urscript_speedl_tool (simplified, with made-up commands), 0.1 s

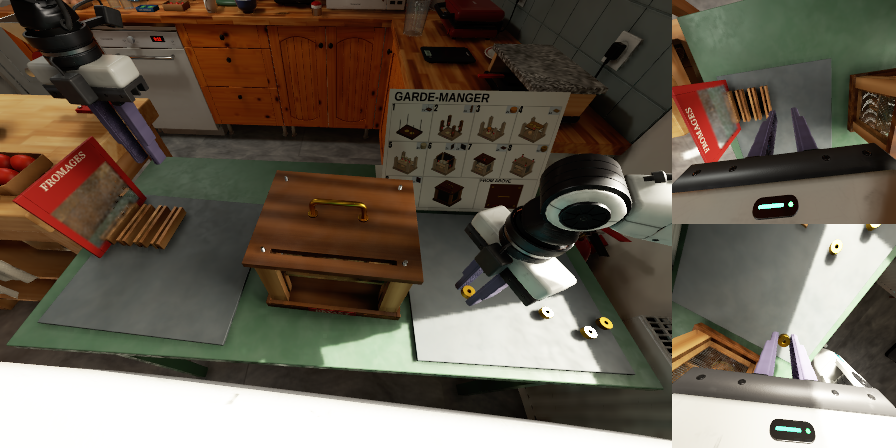R 245 440 180, 0 100 1, 33 1 -94, 21. L -365 305 401, 0 100 0, 99 0 -11, 27. Base. Head 6 53. Camera 542, 0 80 61, 100 0 0

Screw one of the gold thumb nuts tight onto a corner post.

right: speedl(in_tool([-0.015, -0.010, -0.078, 0.05, 0.01, -0.67]), a=5)
right: rq_move(224)
left: speedl(in_tool([0.000, 0.000, 0.000, 0.00, 0.00, 0.00]), a=5)
left: rq_move(201)
set_base([0.000, 0.000, 0.00])
set_head([0.00, 0.00])
